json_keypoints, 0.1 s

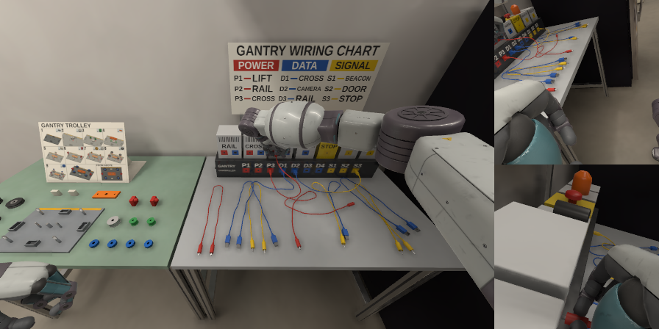R 887 -140 141, 31 -2 -95, -7 -100 0, 0, tips 25 42 133, 27 69 136, 9 56 79. L 295 413 143, -22 -13 -97, -50 86 0, 11, tips 24 -36 133, 26 -81 135, 8 -54 93. Base. Head 0 37. Camera 202 0 608, 80 0 -60, 0 -100 0
{"right": {"points": [849.9, -137.2, 255.6, 887.6, -129.8, 141.5, 886.2, -149.8, 141.5], "thumb": [24.5, 42.4, 133.0], "index": [27.4, 69.1, 135.5], "middle": [8.7, 56.0, 78.6]}, "left": {"points": [322.1, 428.5, 258.9, 287.4, 426.5, 143.0, 303.3, 399.3, 143.0], "thumb": [24.2, -35.7, 133.3], "index": [26.1, -80.9, 135.1], "middle": [8.5, -54.2, 93.4]}, "base": [0.0, 0.0, 0.000], "head": [0.000, 0.647]}

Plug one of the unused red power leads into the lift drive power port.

{"right": {"points": [852.9, -136.2, 255.6, 890.6, -128.9, 141.5, 889.2, -148.8, 141.5], "thumb": [26.5, 58.4, 125.0], "index": [30.4, 53.1, 125.5], "middle": [8.7, 56.0, 78.7]}, "left": {"points": [322.3, 428.6, 258.5, 287.7, 426.5, 142.5, 303.4, 399.4, 142.6], "thumb": [24.1, -35.8, 133.3], "index": [25.7, -80.4, 135.3], "middle": [8.4, -54.3, 93.8]}, "head": [-0.003, 0.647]}
